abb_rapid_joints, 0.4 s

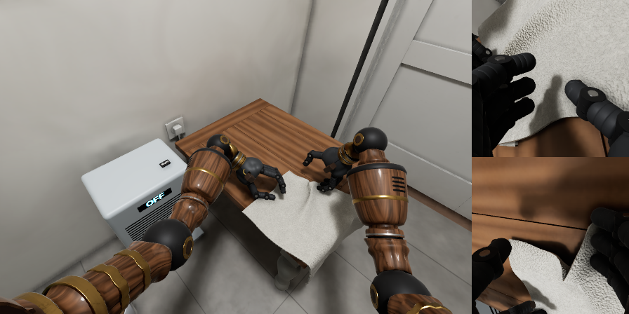R joints 29 10 84 28 -94 138, 663 -240 492, 31 31 -90, -63 -64 -44, 70, tips 0 -45 145, 23 43 147, 0 43 146, -23 44 146. L joints 42 -14 45 46 -98 -63, 588 -102 482, -30 -79 -53, -38 61 -69, 26, tips 0 22 145, 23 -21 146, 0 -21 146, -23 -21 146. Torso joints 379. Head 3 46. Camera 130 4 1104, 70 3 -72, 5 -100 0
T_ROB_R: MoveAbsJ [28.5,10.3,84.4,28.5,-94.4,138.2], vmax, fine, tool0;
T_ROB_R: g_MoveTo 70.3;
T_ROB_R: Set_thumb [0.0,-44.5,145.1];
T_ROB_R: Set_index [23.0,42.5,146.5];
T_ROB_R: Set_middle [0.0,43.4,146.5];
T_ROB_R: Set_ring [-23.0,43.9,146.2];
T_ROB_L: MoveAbsJ [41.7,-14.3,44.8,46.3,-97.6,-63.1], vmax, fine, tool0;
T_ROB_L: g_MoveTo 25.6;
T_ROB_L: Set_thumb [0.0,22.3,144.8];
T_ROB_L: Set_index [23.0,-21.3,146.2];
T_ROB_L: Set_middle [0.0,-21.0,146.4];
T_ROB_L: Set_ring [-23.0,-21.2,146.2];
Set_torso [378.6];
Set_head [2.8,45.7];

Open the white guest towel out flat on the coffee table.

T_ROB_R: MoveAbsJ [29.3,9.7,83.3,27.8,-93.9,138.0], vmax, fine, tool0;
T_ROB_R: g_MoveTo 70.4;
T_ROB_R: Set_thumb [0.0,-45.0,145.0];
T_ROB_R: Set_index [23.0,42.7,146.5];
T_ROB_R: Set_middle [0.0,42.8,146.4];
T_ROB_R: Set_ring [-23.0,40.9,147.3];
T_ROB_L: MoveAbsJ [41.7,-14.3,44.4,46.3,-97.3,-63.2], vmax, fine, tool0;
T_ROB_L: g_MoveTo 31.1;
T_ROB_L: Set_thumb [0.0,27.6,145.9];
T_ROB_L: Set_index [23.0,-21.2,146.2];
T_ROB_L: Set_middle [0.0,-21.6,146.6];
T_ROB_L: Set_ring [-23.0,-21.1,146.3];
